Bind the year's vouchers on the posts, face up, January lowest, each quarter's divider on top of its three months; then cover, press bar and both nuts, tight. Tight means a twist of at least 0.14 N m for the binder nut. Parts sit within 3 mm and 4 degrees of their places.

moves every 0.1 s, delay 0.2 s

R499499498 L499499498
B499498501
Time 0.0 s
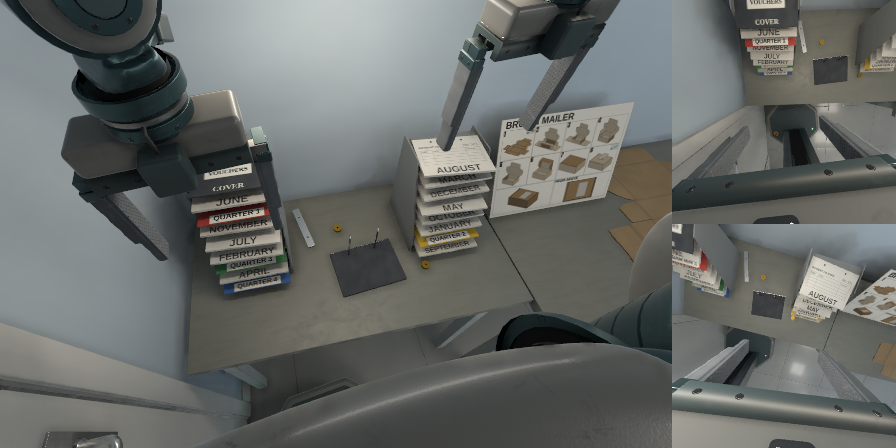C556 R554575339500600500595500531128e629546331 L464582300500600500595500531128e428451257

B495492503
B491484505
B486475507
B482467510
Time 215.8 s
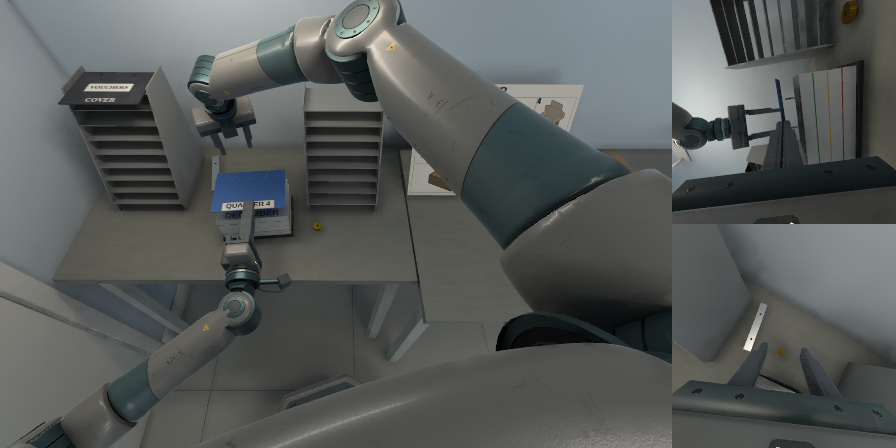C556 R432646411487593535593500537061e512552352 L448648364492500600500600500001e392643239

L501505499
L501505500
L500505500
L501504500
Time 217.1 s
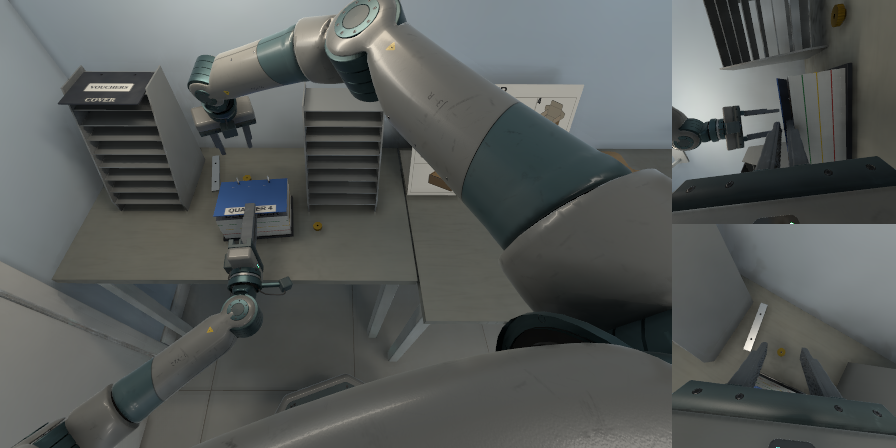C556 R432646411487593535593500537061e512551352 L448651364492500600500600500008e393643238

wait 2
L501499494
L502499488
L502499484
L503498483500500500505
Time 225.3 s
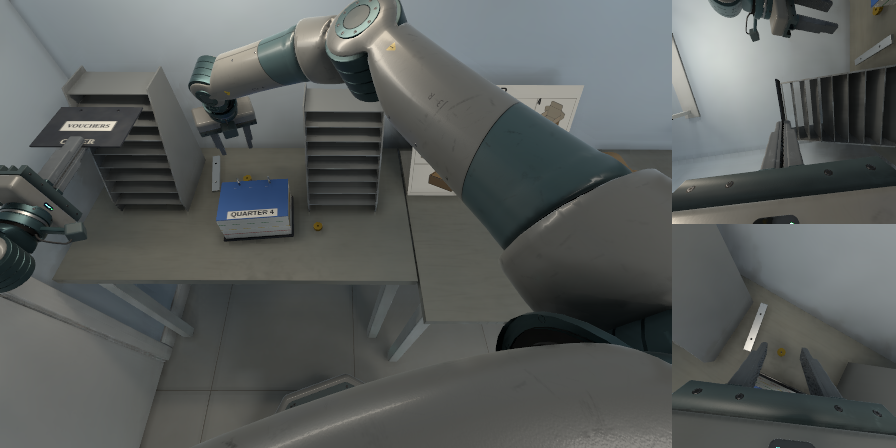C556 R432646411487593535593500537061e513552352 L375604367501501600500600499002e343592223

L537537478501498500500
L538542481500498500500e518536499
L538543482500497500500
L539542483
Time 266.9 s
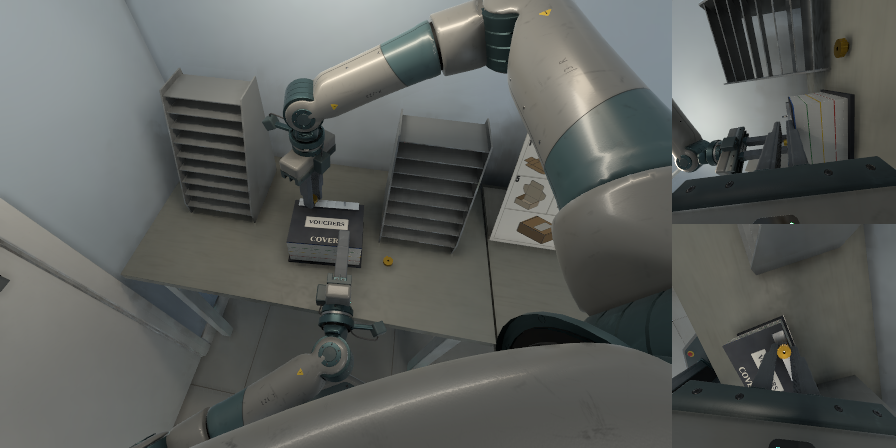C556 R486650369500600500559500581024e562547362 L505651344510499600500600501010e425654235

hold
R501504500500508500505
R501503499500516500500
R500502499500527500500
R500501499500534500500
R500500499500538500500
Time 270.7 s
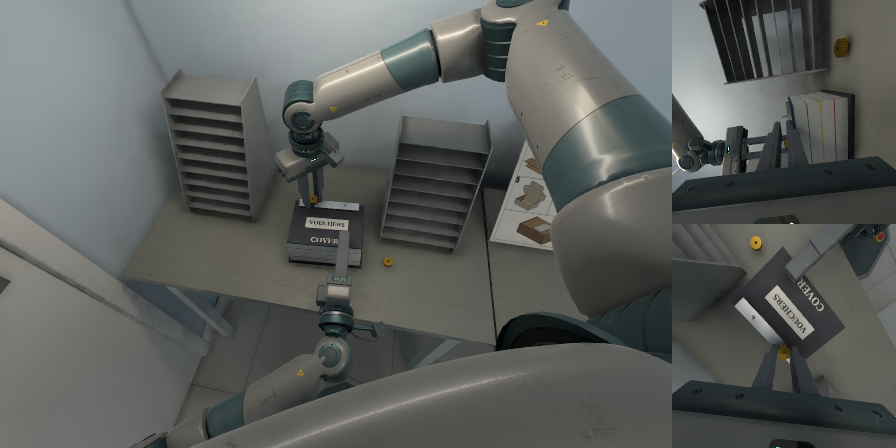C556 R485652369500600500413500451023e563550361 L505651344510499600500600501010e425654234

R501500499500553499500
R501500499500553500500e499501500
R501500499500554500500 Le500504500
R501500499500554500500
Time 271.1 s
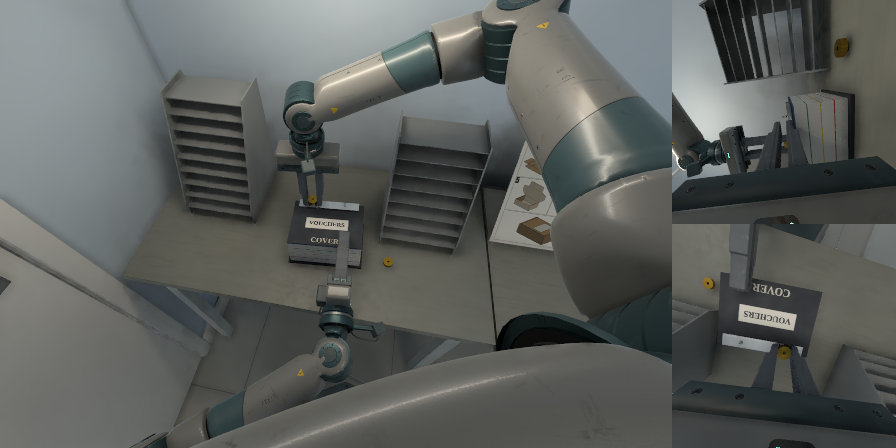C556 R486652369500600500401500515023e563551361 L505651344510499600500600501010e425654234

R501500499500554500500e500502500
R501500499500550500500
R501500499500535500500
R501500499500518500500
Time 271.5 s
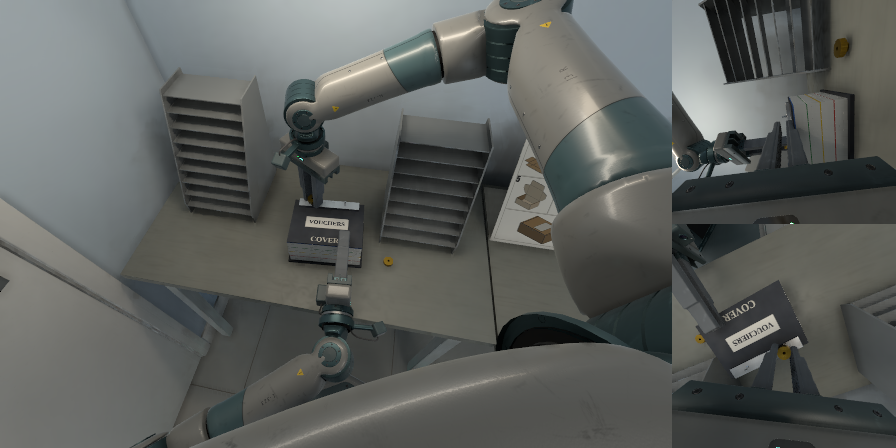C556 R486651369500600500431500572023e564551361 L505651344510499600500600501010e425654234

hold
hold
hold
R500500499500500500515
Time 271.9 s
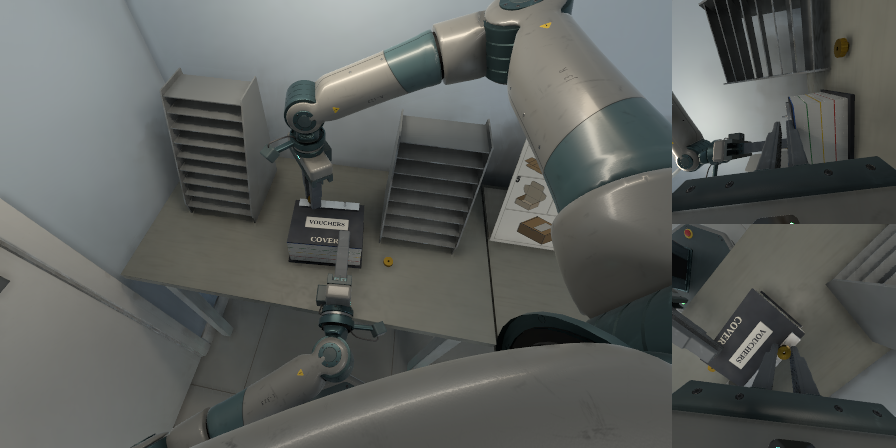C556 R486651368500600500456500590023e564551361 L505651344510499600500600501010e425654234

R500500499500500499512
hold
R499499499500499500500
hold
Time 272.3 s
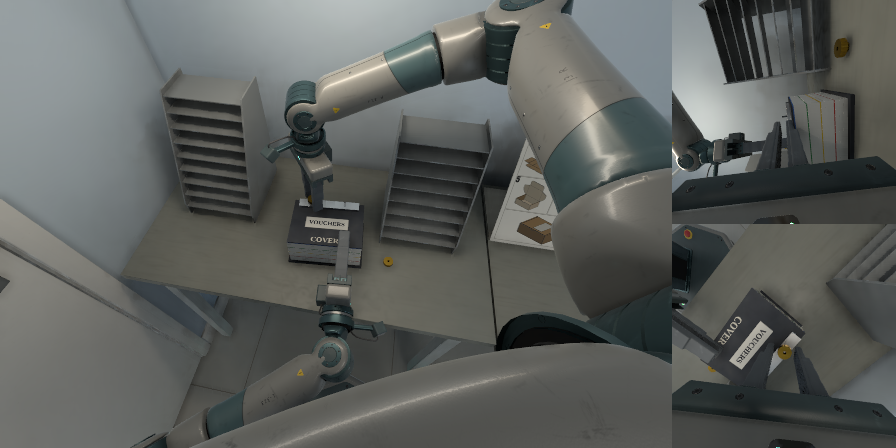C556 R486652368500600500457500590036e564551361 L505651344510499600500600501010e425654234

hold
hold
R500499500500479500500
R500499500500458500500
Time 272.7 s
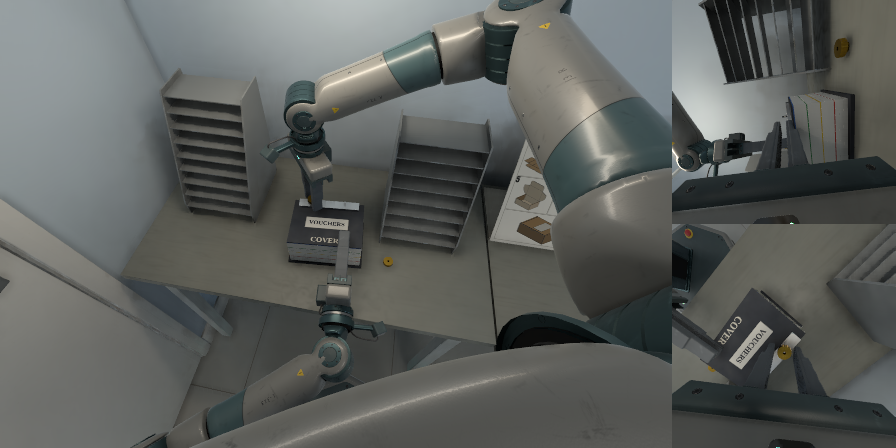C556 R486652368500600500456500590035e564551361 L505651344510499600500600501010e425654234

R499499500500443500500e497498500
R499499499500439500500 Le499501500
R499499499501437500500e496497500
R499500499501437500500 Le499505501
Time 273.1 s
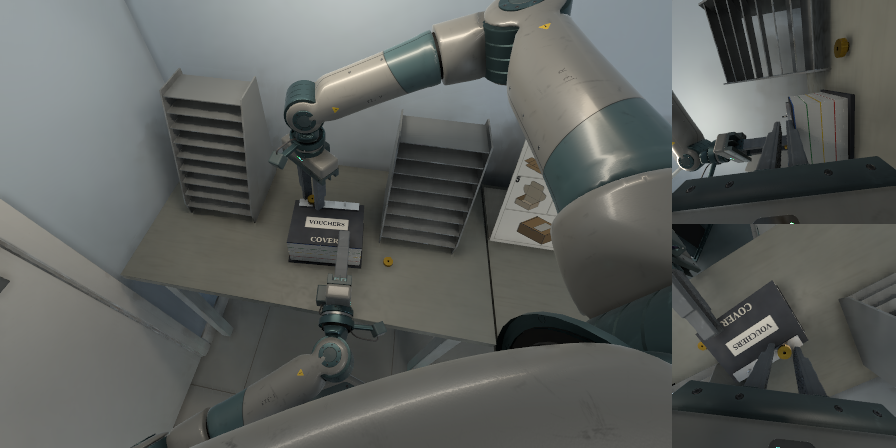C556 R486652369500600500425500566035e564551361 L505651344510499600500600501010e425654234

R499498500500437500500
R500500499500438500500e497499500
R499499499500438500500
R499499499500438500500
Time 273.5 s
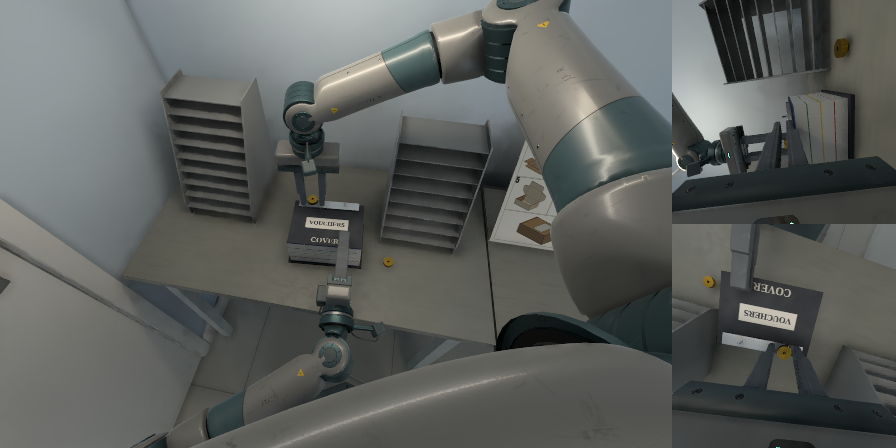C556 R486652369500600500400500496035e563550361 L505651344510499600500600501009e425654234

R500499498500438500500
R500499499500437500500
R500499499500437500500e498498500
R499499498500437500500 Le499503500
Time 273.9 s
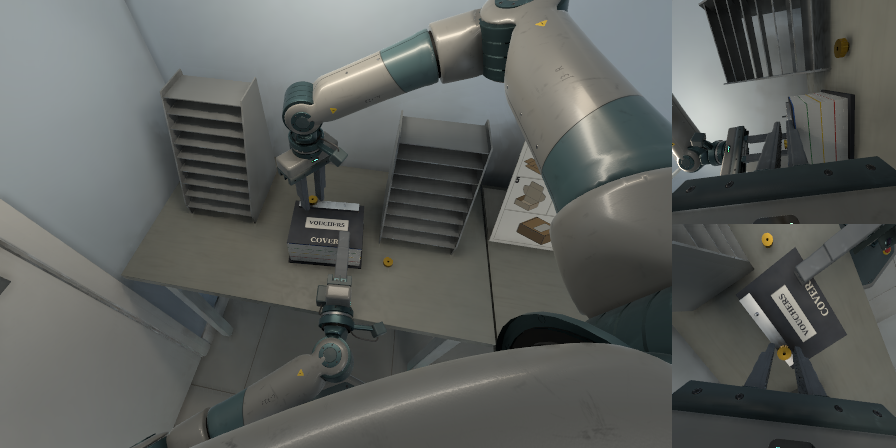C556 R485652368500600500430500428035e563550361 L505651344510499600500600501010e425654234

R499499498500438500500
R500499498500438500500e499499500
R500499499500438500500
R501499499500438500500
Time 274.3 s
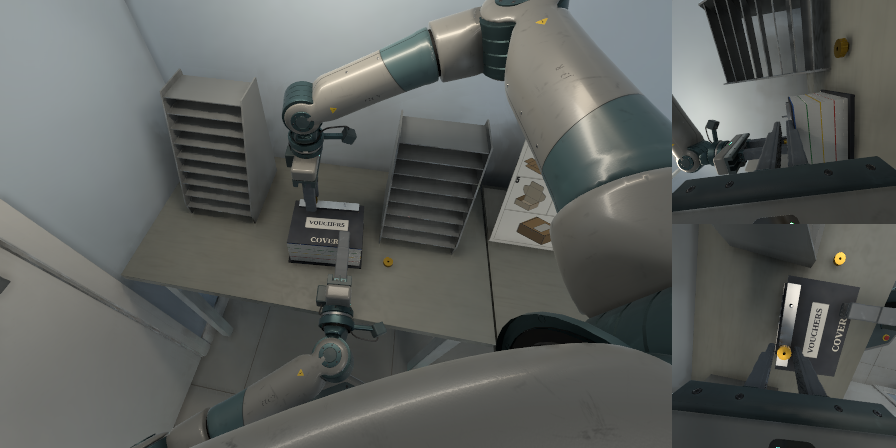C556 R485652368500600500500500400035e562549361 L505651344510499600500600501009e425654234

R500500498500438500500
R501499499500438500500e499498500
R500499499500437500500
R500499499500441500500
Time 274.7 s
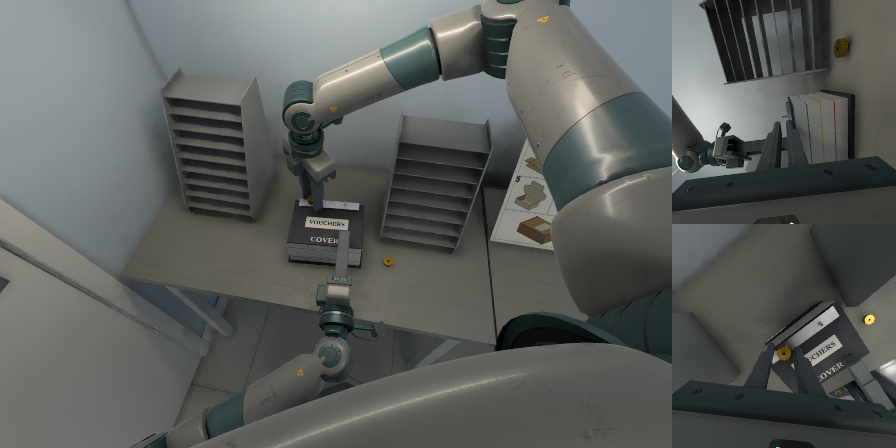C556 R486651368500600500575500434035e563549361 L505651344510499600500600501010e425654234

R500500499500459500500
R500499499500479500500
hold
R500499499
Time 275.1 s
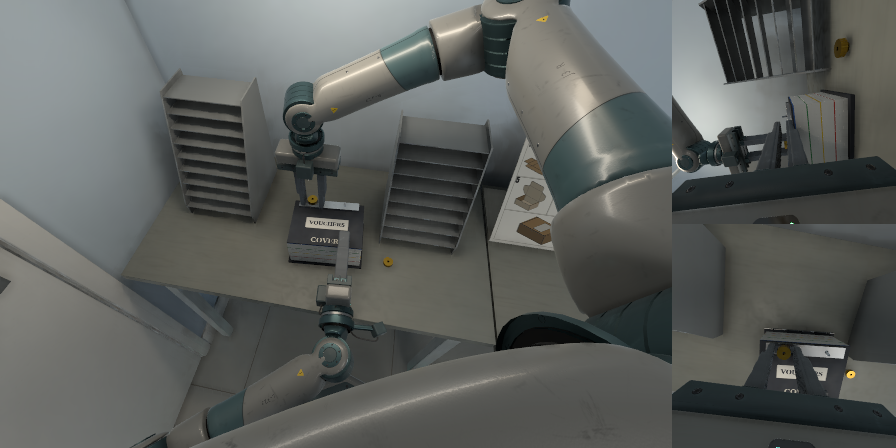C556 R486652368500600500599500487035e562549361 L505651344510499600500600501010e425654234

hold
hold
R500499499500482500500
R500499499500463500500e498498500
R501499499501450500500
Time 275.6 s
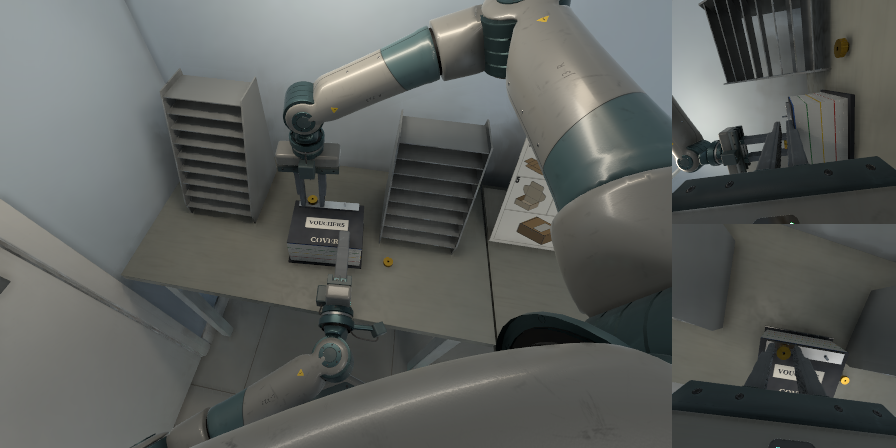C556 R486652368500600500600500493035e563549361 L505651344510499600500600501010e425654234

R501499500501447500500
R500499500500446500500
R500499500500446500500
R500499499500446500500e497499500
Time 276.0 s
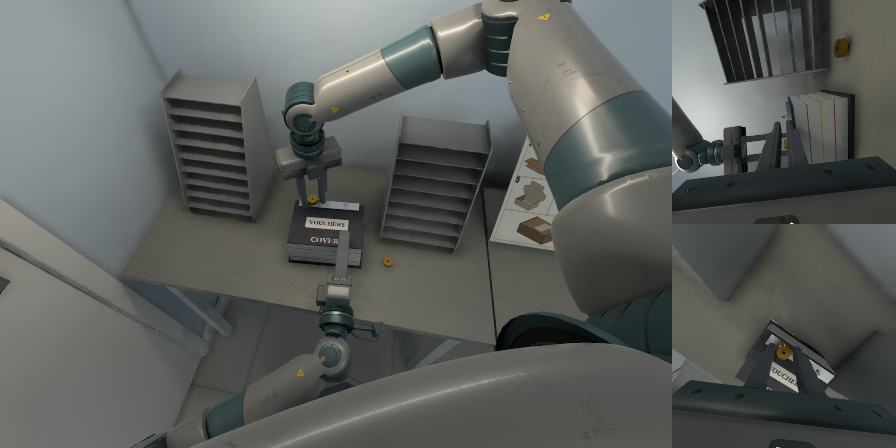C556 R486652368500600500587500550035e563548361 L505651344510499600500600501010e425654234

R500499499501449500500
R500499500501464500500
R500499500500481500500
hold
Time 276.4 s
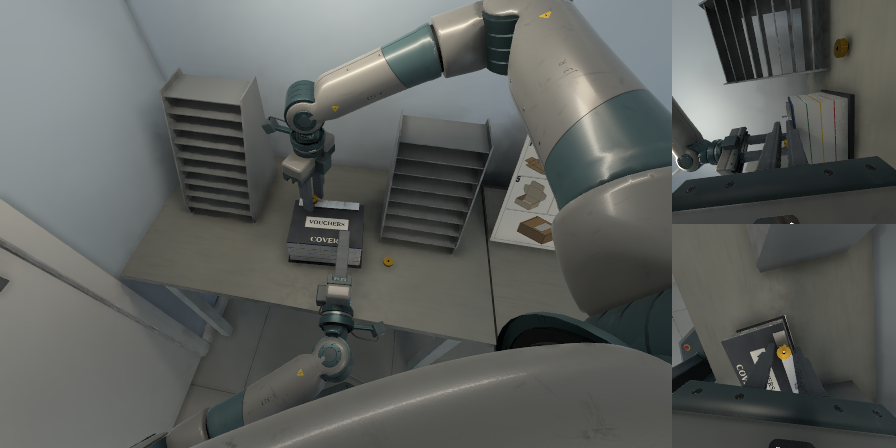C556 R486651368500600500546500589035e563547361 L505650344510499600500600501009e425654234

hold
hold
R500499499500501499495
hold
